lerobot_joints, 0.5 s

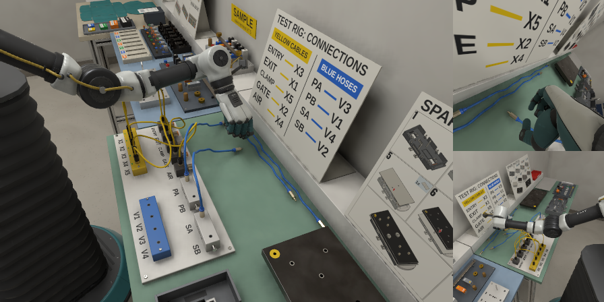R joints 41 17 48 -19 -90 81, 526 -479 918, -7 10 -99, -5 -99 -10, 9, tips 18 30 107, 18 65 108, 6 44 74, -10 40 66, -21 40 59. Torso joints 446. Base. Camera -39 -973 1480, 56 53 -64, 69 -73 0
{"j1.pos": 41.3, "j2.pos": 16.6, "j3.pos": 48.1, "j4.pos": -19.4, "j5.pos": -89.6, "j6.pos": 80.6, "grip.pos": 9, "thumb_x.pos": 17.8, "thumb_y.pos": 30.1, "thumb_z.pos": 106.6, "index_x.pos": 17.8, "index_y.pos": 64.6, "index_z.pos": 107.9, "middle_x.pos": 6.4, "middle_y.pos": 43.6, "middle_z.pos": 74.5, "ring_x.pos": -9.6, "ring_y.pos": 40.5, "ring_z.pos": 66.5, "little_x.pos": -21.0, "little_y.pos": 39.6, "little_z.pos": 59.3, "t1.pos": 445.9, "forward.pos": 0.0, "left.pos": 0.0, "turn_left.pos": 0.0}

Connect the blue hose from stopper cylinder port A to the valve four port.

{"j1.pos": 38.4, "j2.pos": 14.6, "j3.pos": 46.1, "j4.pos": -25.8, "j5.pos": -85.2, "j6.pos": 85.1, "grip.pos": 10, "thumb_x.pos": 18.5, "thumb_y.pos": 29.5, "thumb_z.pos": 106.7, "index_x.pos": 18.1, "index_y.pos": 64.6, "index_z.pos": 108.1, "middle_x.pos": 6.4, "middle_y.pos": 43.7, "middle_z.pos": 74.2, "ring_x.pos": -9.7, "ring_y.pos": 40.5, "ring_z.pos": 66.5, "little_x.pos": -20.8, "little_y.pos": 39.6, "little_z.pos": 59.4, "t1.pos": 445.9, "forward.pos": 0.1, "left.pos": 0.2, "turn_left.pos": 0.0}
